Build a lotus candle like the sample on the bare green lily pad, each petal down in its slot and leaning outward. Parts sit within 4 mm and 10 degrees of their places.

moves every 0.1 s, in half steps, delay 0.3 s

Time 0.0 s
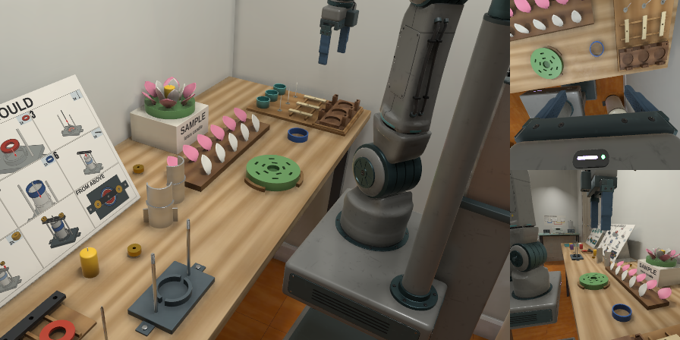C532 R554600548501600499551501586110e578534463

hold
R500504500
R500514500e500514500
R500528500e500532500
R500542500e500544500
R500552500e500544500
R500554500e500542500
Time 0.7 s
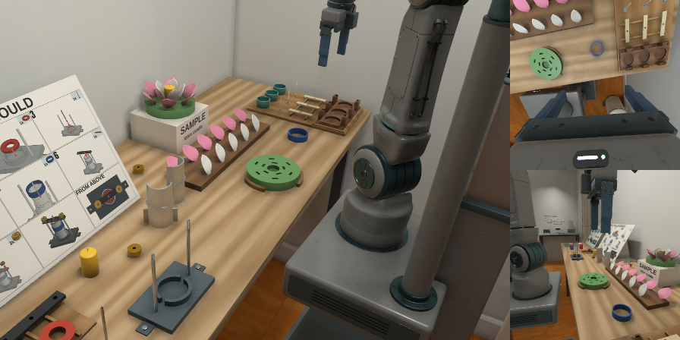C532 R554603548501600499551500586110e578537463

R500548500e500542500
R500542500e500542500
R500542500e500542500
R500542500e500542500
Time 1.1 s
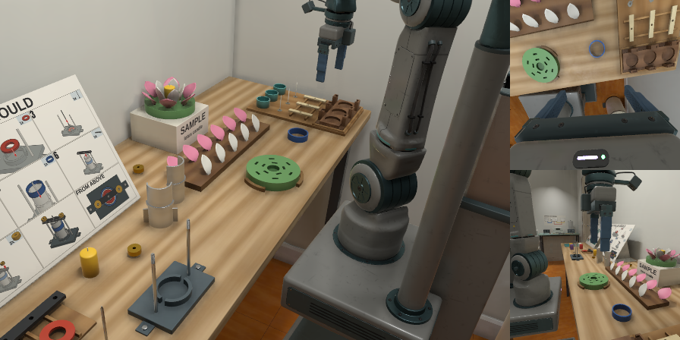C532 R554613548501600499551501586110e578546463

R500540500e500542500
R500540500e500542500
R500540500e500542500
R500540500e500542500
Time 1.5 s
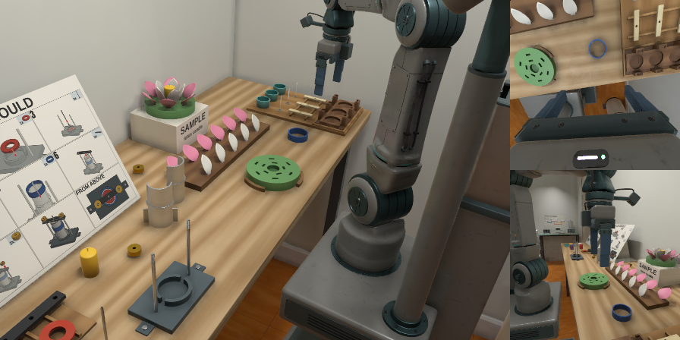C532 R554622548501600499551501586110e578555463

R500538500e500542500
R500530500e501542498
Re501528498
hold
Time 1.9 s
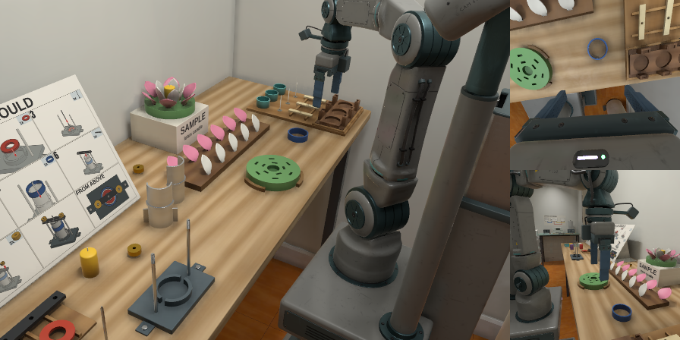C532 R554630548501600499551500586110e578563463

hold
hold
hold
R490502498
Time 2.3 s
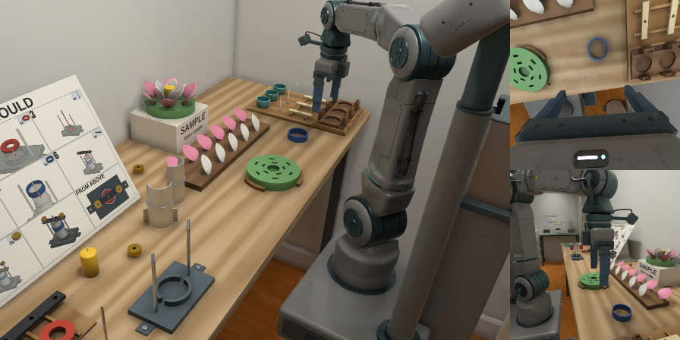C532 R554632548501600499551500586110e578567463

R478502496
R461502496
R448502495
R432504493
R423506489
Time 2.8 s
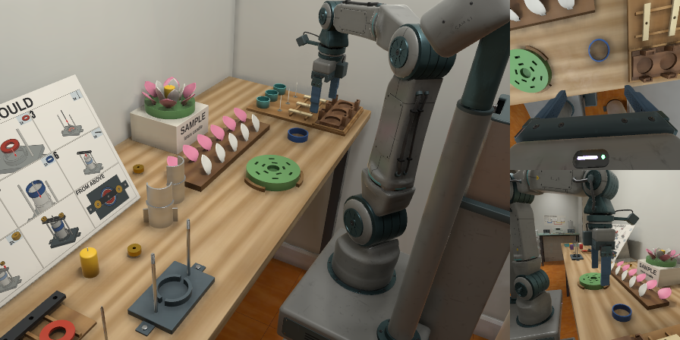C532 R551632547502600499551500586110e577567464

R417508487
R414508488
R413508487
R414506488
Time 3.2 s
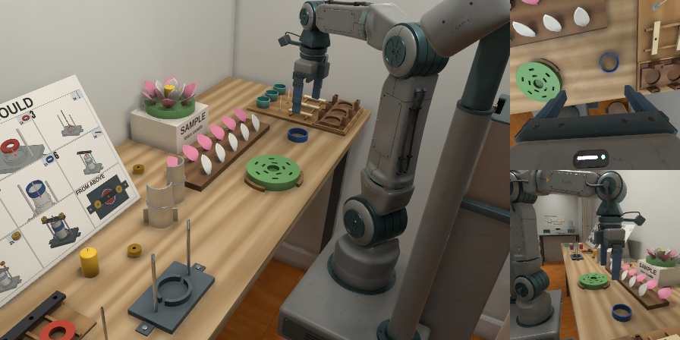C532 R537633546502600499551500586110e575567467

R425504490
R441504492
R459502495
R475502497
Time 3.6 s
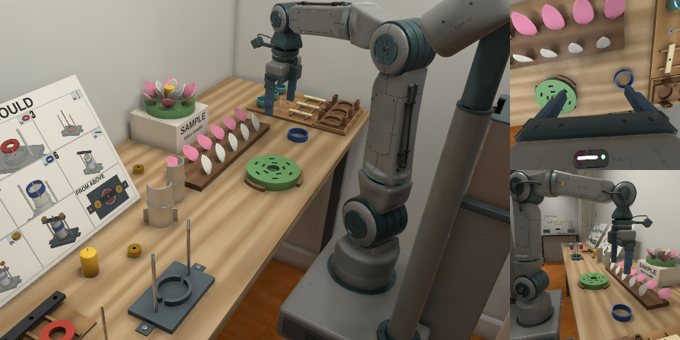C532 R519634543502600499551500586110e569567473

R487500499
hold
R500500500
hold
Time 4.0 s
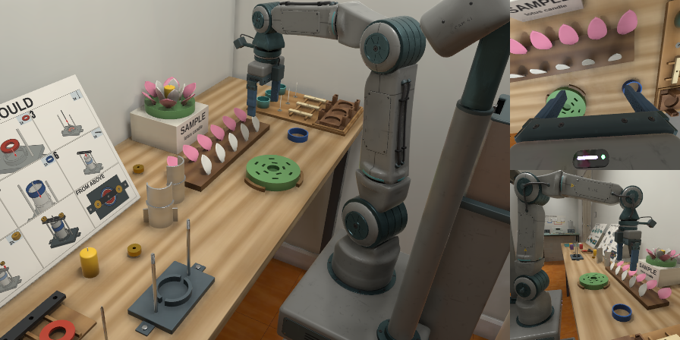C532 R512635543502600499551500586110e567567475

R501500498
R495502490
R487502478
R478502463
R472500450
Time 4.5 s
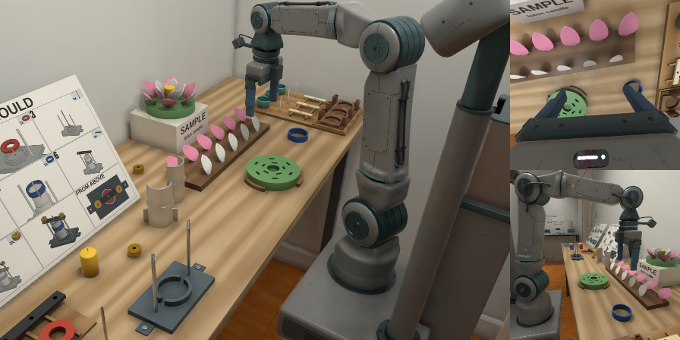C532 R511635542501600499551501586110e567567475

R463500434
R455500422
R450498418
R448500418
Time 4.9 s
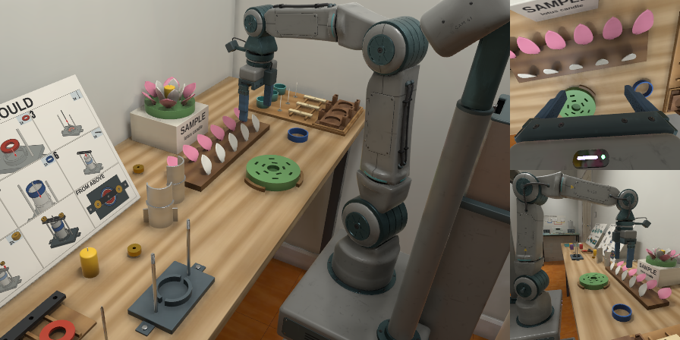C532 R505635532502600499551500586110e568567471

R450500418
R452500419
R459498430
R466498444
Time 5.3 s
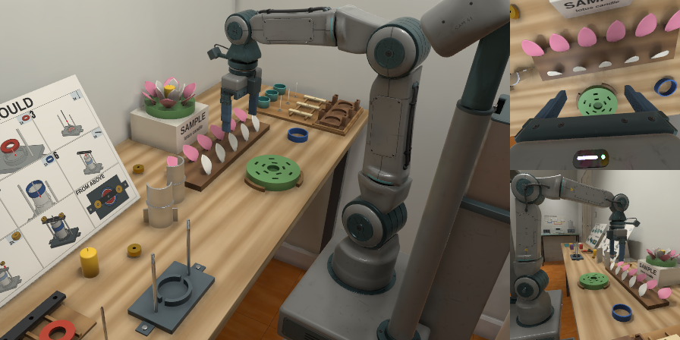C532 R495635515502600499551500586110e569567468

R477498461
R486500475
R494502487
hold
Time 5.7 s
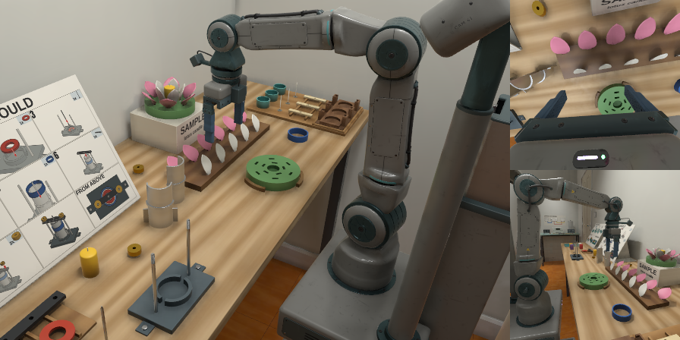C532 R488635503502600499551500586110e567567468

R500500500
hold
hold
hold
R495498492
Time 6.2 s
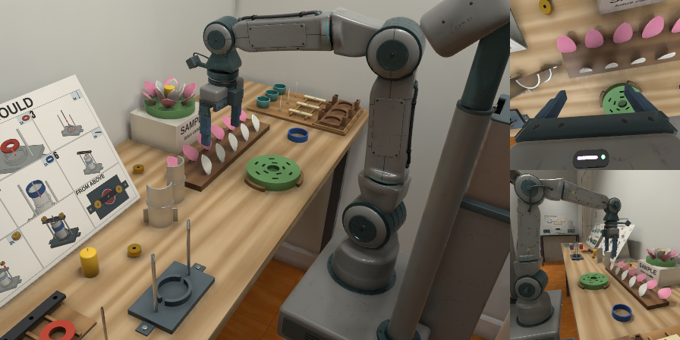C532 R487635502501600499551500586110e567567468

R487498478500500500495
R475498460
R465498446500500500495
R457500429
R450502418500500500495
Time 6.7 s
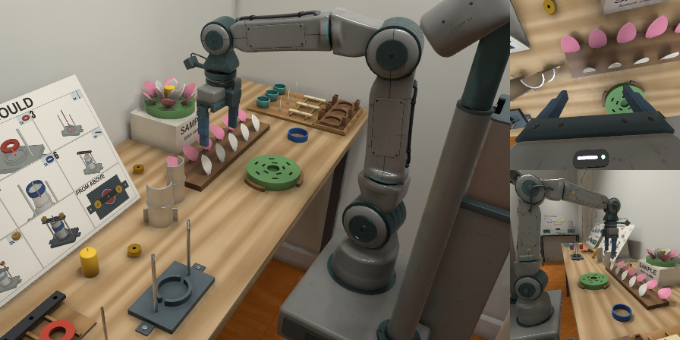C532 R484635497502600499551500586105e566567468

R448502413
R451502412500500500495
R452502413
R450502414499500502495
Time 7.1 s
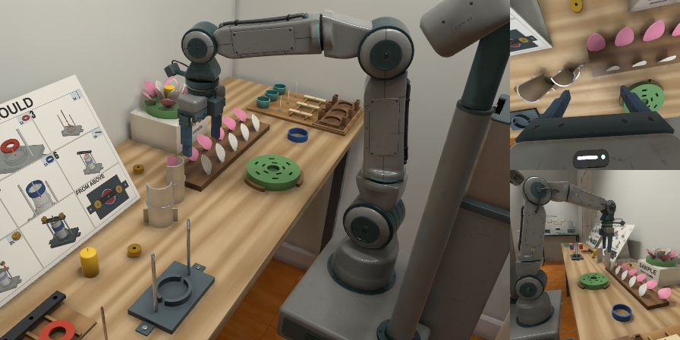C532 R474635482502600499551500586095e560568469

R449502416
R449502416500500500495
R447502415
R448502413498500499495
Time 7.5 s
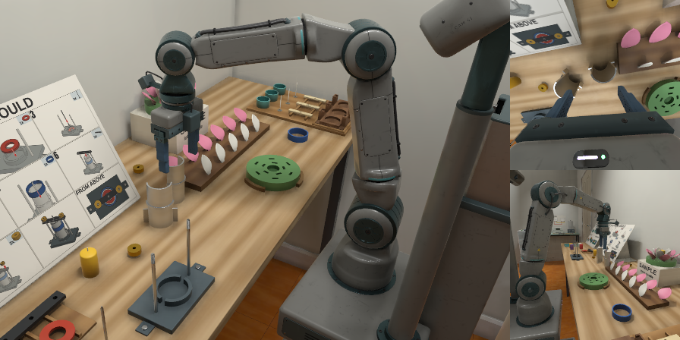C532 R464635464501600499551500586085e551570470

R446500412
R446500412499500502495
R444506412
R447512415499500502494
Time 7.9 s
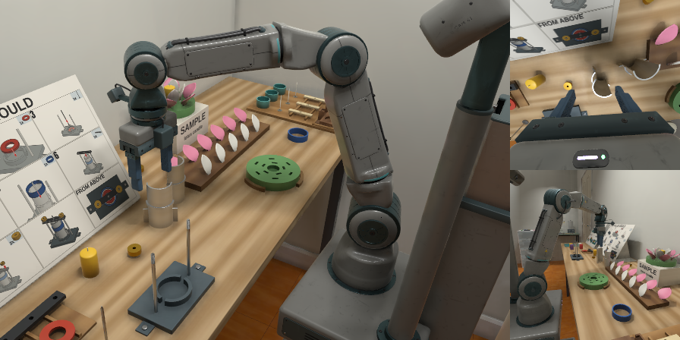C532 R453635446502600499552500586075e537575469

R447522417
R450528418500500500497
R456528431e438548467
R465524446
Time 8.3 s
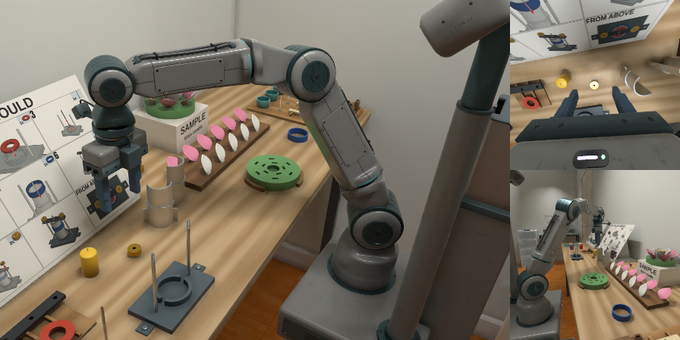C532 R442638429502600499552500586064e522583462

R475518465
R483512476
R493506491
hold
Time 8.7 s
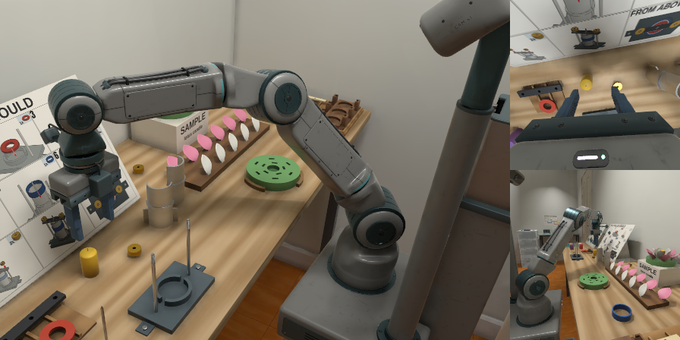C532 R434643417502600499552500586061e511592456

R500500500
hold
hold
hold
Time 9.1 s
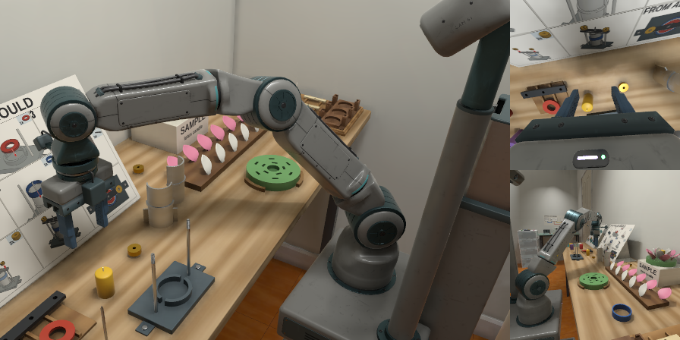C532 R433643415502600499552500586061e510593455

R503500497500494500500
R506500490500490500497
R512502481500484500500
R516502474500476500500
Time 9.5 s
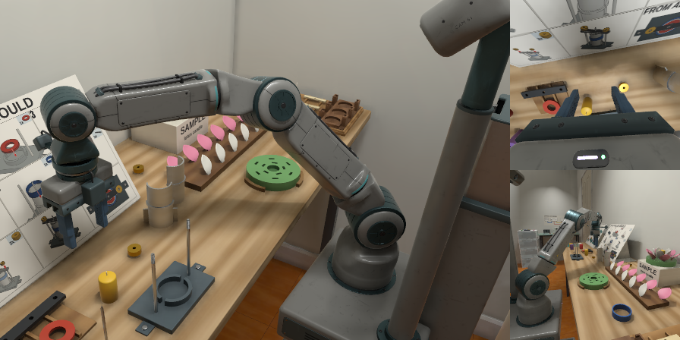C532 R433644415502600499550500586061e510593455

R525502469500468500500
R529502464500464500496
R530506462500464500500
R527510463498464499500
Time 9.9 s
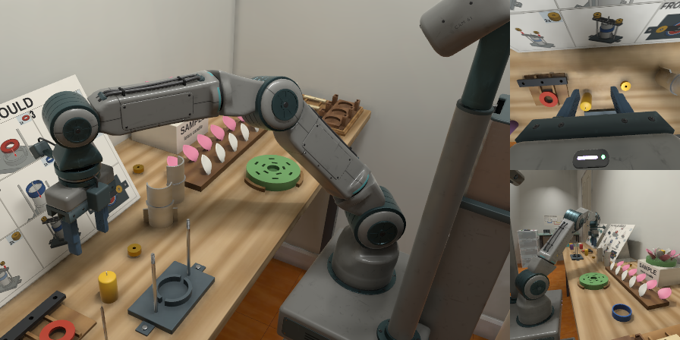C532 R436644410502600499536500593058e511592454

R522518472498468499500
R514522482500474500500
R506518490500482500500
R504512495500488500500
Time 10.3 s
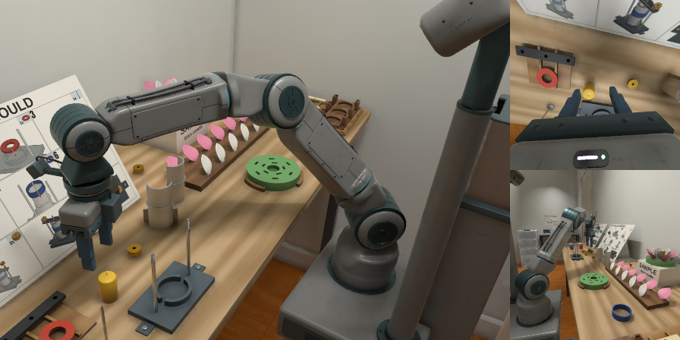C532 R442646403502600499511501599054e513590453

R503506499
R502502501500498500500
R500500500
hold
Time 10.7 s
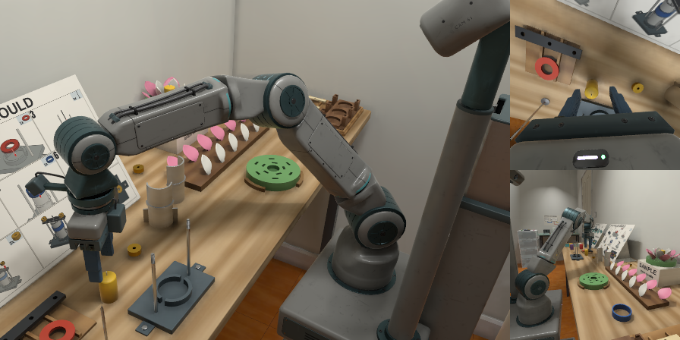C532 R443649402502600500502500600054e513590453

R500502500500500500497
R503504497
R507508494500500500497
R510516491
R509524493
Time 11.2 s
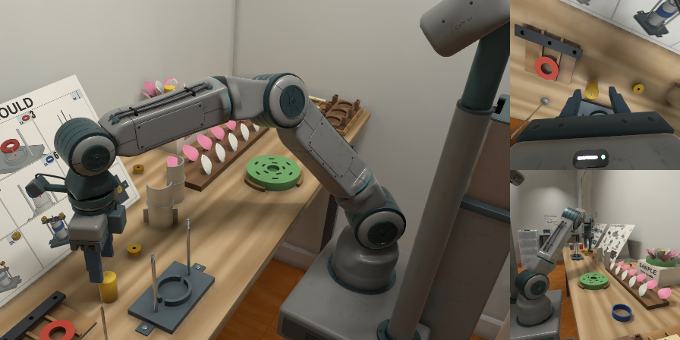C532 R443650402502600500501500600051e513590453

R506530496
R503530499500500500497
R500524500
R499516502
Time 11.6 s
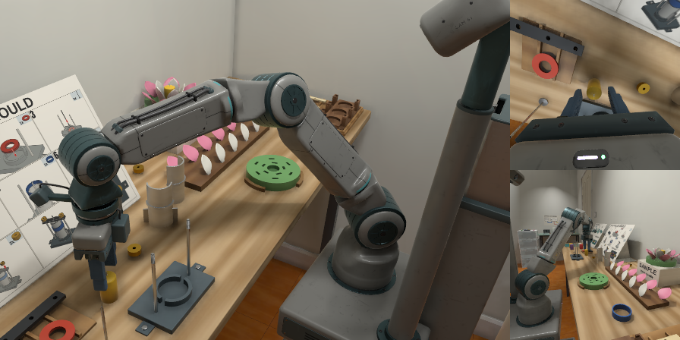C532 R444654400502600500501500600049e513590453

R499508502
hold
hold
hold
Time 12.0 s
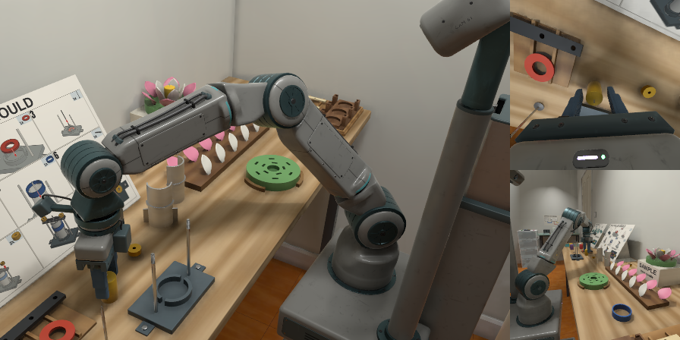C532 R444658400502600500501500600046e513590453

R500500500500500500494
hold
R500500500500500500494
hold
R502500501500500500494
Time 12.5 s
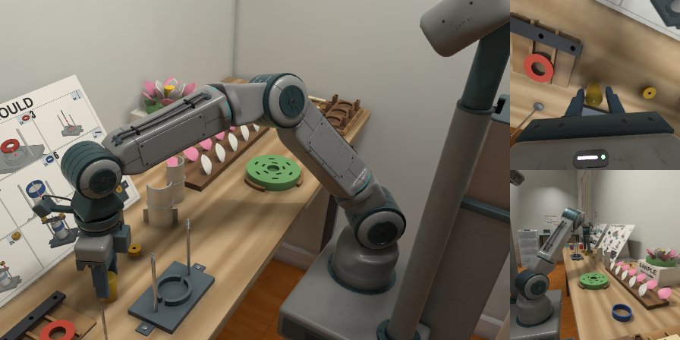C532 R444658400502600500501500600040e513591453

hold
R500500500500500500494
R500500500
R500500500500500500494
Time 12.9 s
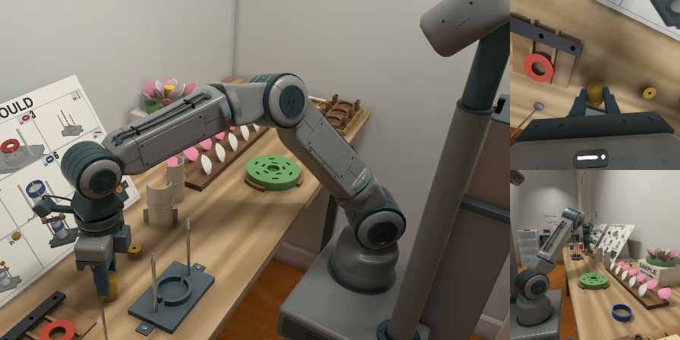C532 R444658400502600500501500600029e513590453

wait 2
R500488500
R500476500
R501454498
R502438501
R508420507
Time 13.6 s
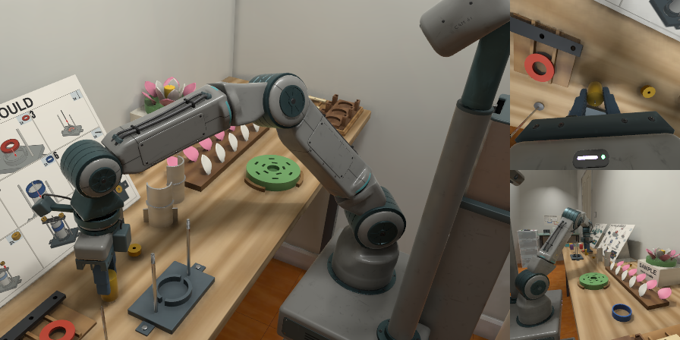C532 R444656400502600500501500600029e513590453

R515414521
R533430543
R547456568
R556478582e573448556
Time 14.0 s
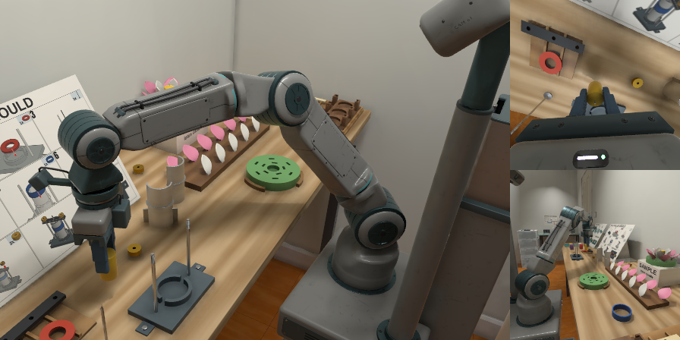C532 R446641402502600500501500600029e516588453

R557492585
R556500582
R556500582
R557500585
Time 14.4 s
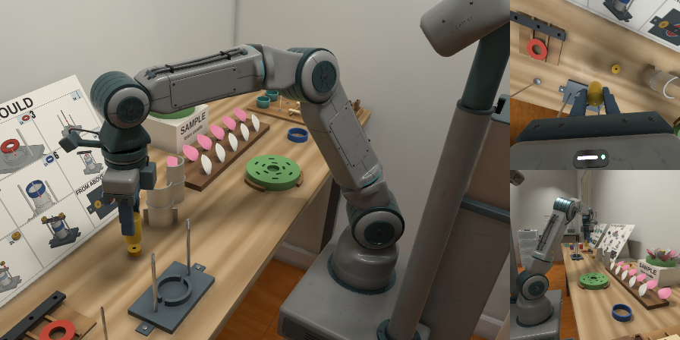C532 R456635417502600499501500600029e531577463

R558498587
R556498586
R555496586
R555496584
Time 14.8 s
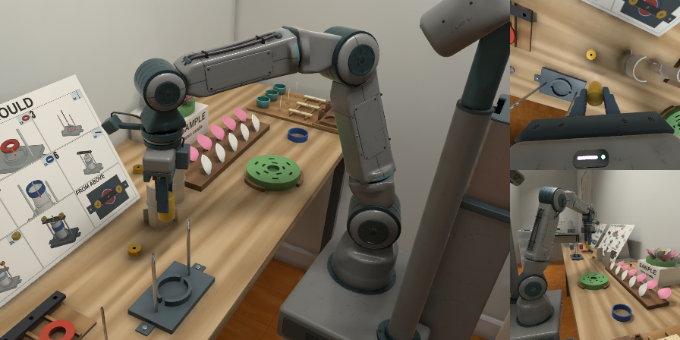C532 R468635434502600499501501600029e549570466

R557496585
R557498585
R555500586
R555500584
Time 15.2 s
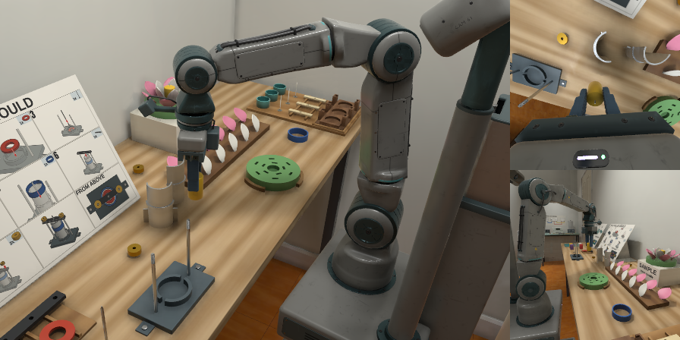C532 R480635451502600499501501600029e566567463

R557502585
R557500585
R557500585
R559500585
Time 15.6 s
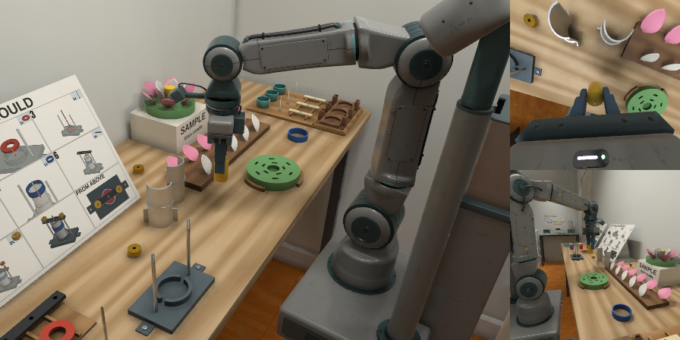C532 R492635469502600499501501600029e578567458

R559500585
R557506585
R558514583
R558528578
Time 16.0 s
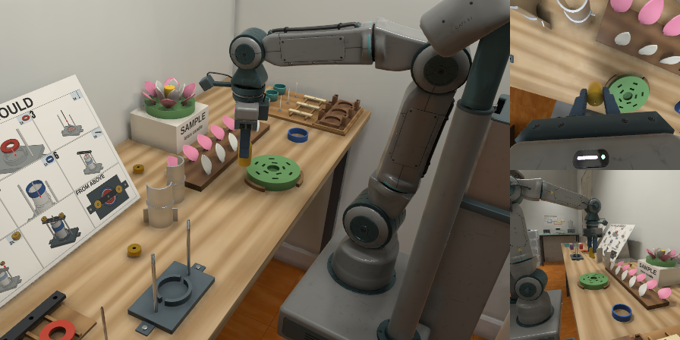C532 R504635486502600499501501600029e585568455

R554540570
R544548553
R530550533
R513542516
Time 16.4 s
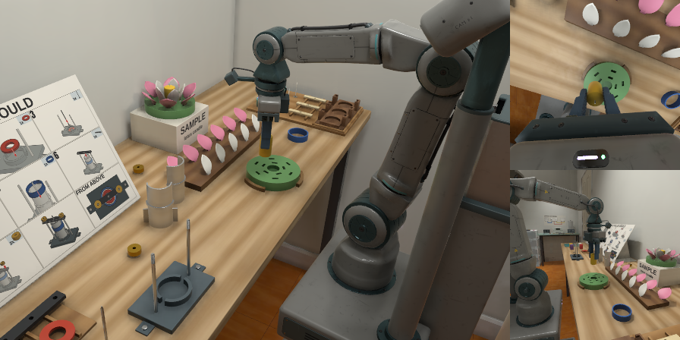C532 R515640502502600499501501600029e588568453

R502530505
R499514502
hold
R500500500
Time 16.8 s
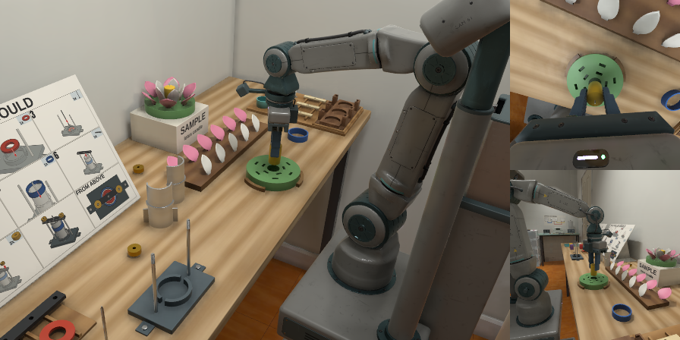C532 R519649507502600500501500600029e587568454

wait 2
R498504499
R498510499
R498512499
R498510499
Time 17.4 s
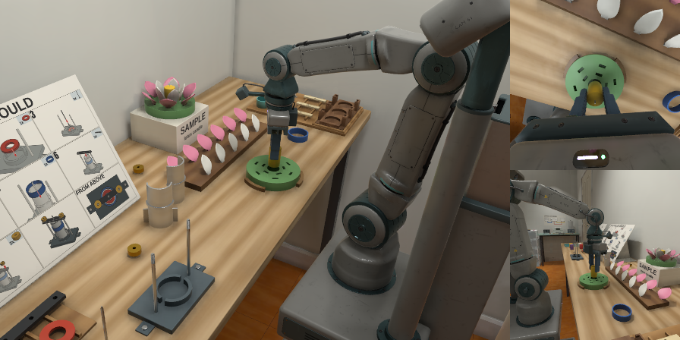C532 R519650507502600500501500600029e587568455

R498506499
R500502500
hold
hold
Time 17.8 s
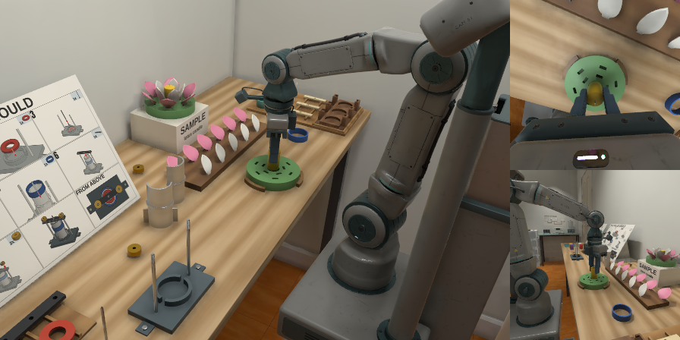C532 R519652506502600500501500600029e586568455

R502500501
hold
R502500501
hold
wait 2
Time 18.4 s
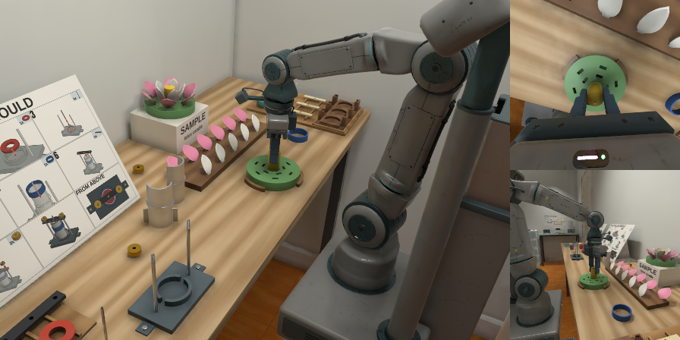C532 R519652507502600500501500600029e586568455

R500504500
R500508500
R500510500
R500510500
R502510501
hold
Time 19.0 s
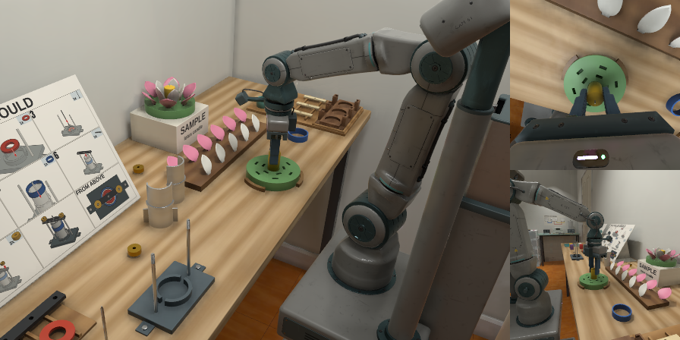C532 R519653507502600500501500600029e586568455

R500504500
hold
hold
R500502500500500500528
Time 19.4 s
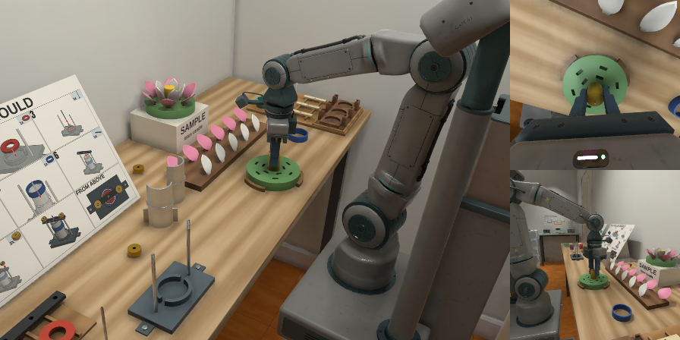C532 R519655507502600500501500600029e586568456

hold
hold
hold
hold
hold
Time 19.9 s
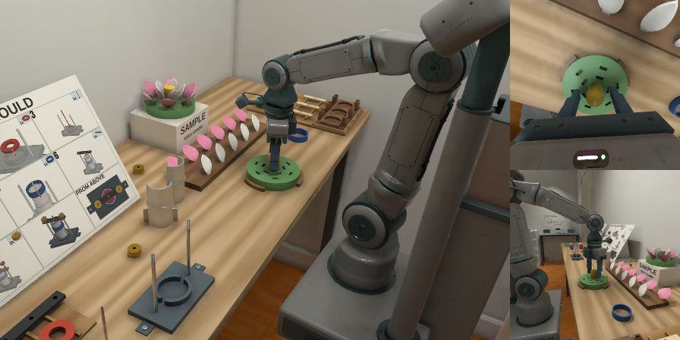C532 R519655507502600500501500600057e585568456

R500490500500502500500
R500476500499504502500
R498456499499508502500
R491444501501512503500
R458452507501514503500
R427470512501516503500
R404488516499518502500
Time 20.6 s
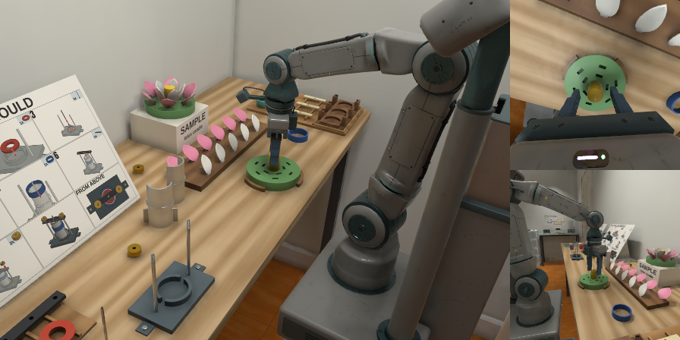C532 R519649507501600499505500600057e587568454

R400494515500518504500
R399498516500518504500
R398498518500518504500
R398500518500518504500
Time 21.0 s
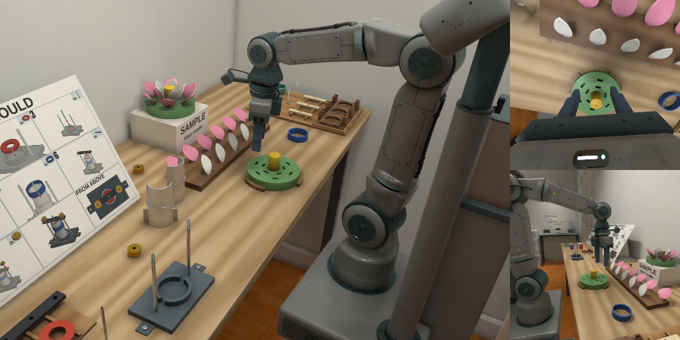C532 R504643509500600500517500598057e576567463

R401502517502518505500
R404510516502518505500
R409518514500518504500
R436536509500516504500
